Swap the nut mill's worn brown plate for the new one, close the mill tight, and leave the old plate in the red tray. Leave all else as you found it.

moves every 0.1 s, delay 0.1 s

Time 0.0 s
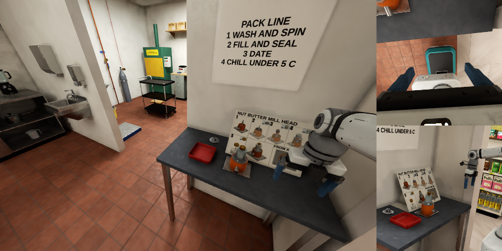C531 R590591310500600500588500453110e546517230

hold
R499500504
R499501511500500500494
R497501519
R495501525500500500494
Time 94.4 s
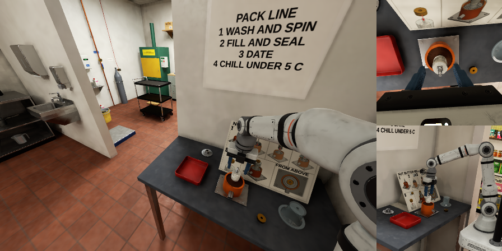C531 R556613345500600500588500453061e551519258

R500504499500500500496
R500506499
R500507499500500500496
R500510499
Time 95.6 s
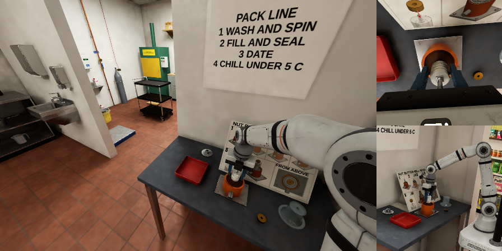C531 R556623344500600500588500453046e551520263

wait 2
R500501499500500500495
R500503499
hold
R500501500
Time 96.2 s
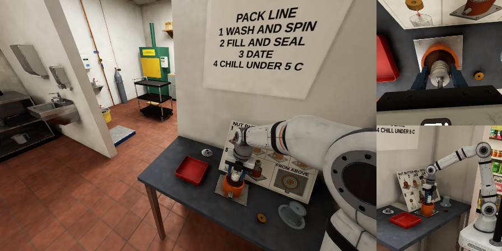C531 R556624344500600500588500453042e551520263

hold
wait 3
R501500499500500500496
R502500499500500500493
hold
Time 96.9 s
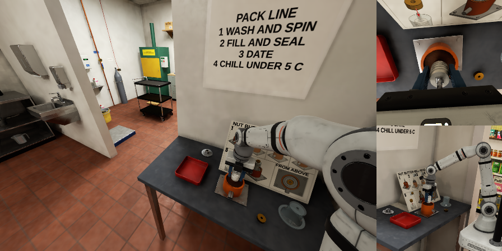C531 R556625344500600500588500453038e551520263

R500500500500500500493
hold
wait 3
R499499499
R499498499
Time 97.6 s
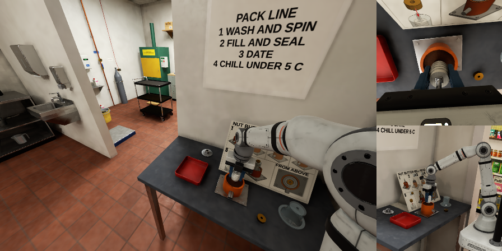C531 R556625344500600500588500453036e551520263

R500496499
R500495499
R500494500
R500494500
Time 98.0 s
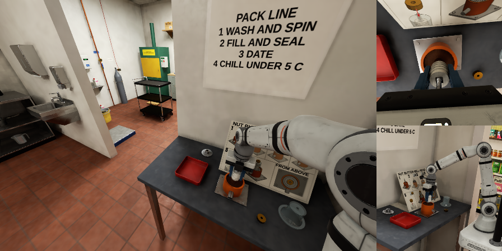C531 R556623343500600500588500453036e551520262

R500494499
R500494499
R500494500
R500493500
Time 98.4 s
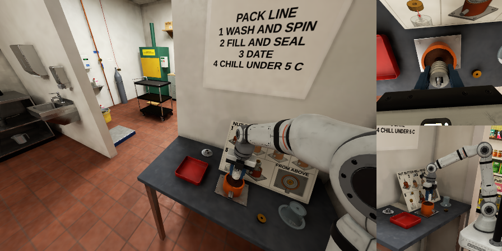C531 R556621343500600500588500453036e551520261

R501494500
R501494500
R501494500
R501494499
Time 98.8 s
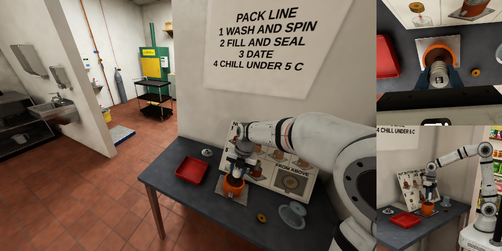C531 R557618344500600500588500453036e551520260

R500495498
R501494499
R501494499
R501494499
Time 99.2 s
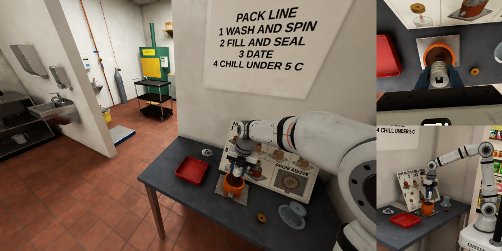C531 R556616343500600500588500453036e551519259

R501494499
R501493499
R501493499
R501494499
